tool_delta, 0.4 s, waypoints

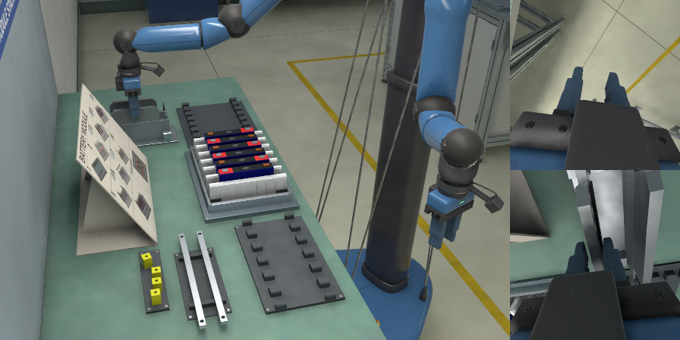R -371 792 1612, 0 100 0, -24 -1 97, 24. L 401 777 972, 0 100 0, 82 0 58, 33. Base. Camera 895, 0 53 85, 100 0 0

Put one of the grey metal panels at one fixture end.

R500500500500500500476 B500501500
